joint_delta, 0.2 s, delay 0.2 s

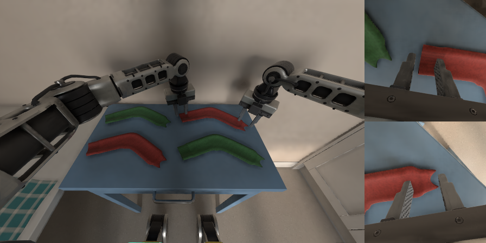R joints 76 54 -81 97 -98 85 -101, 469 -265 174, 3 4 -100, -60 -80 -6, 41. L joints 77 8 -79 66 75 -90 73, 520 8 174, 1 -5 -100, 29 -96 5, 31. Torso joints 365. Base. Head 0 48. Camera 119 0 555, 67 0 -74, 1 -100 0

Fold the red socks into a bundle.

R491501497501493490501500 L492500497503494507503500 B500500500 E501500
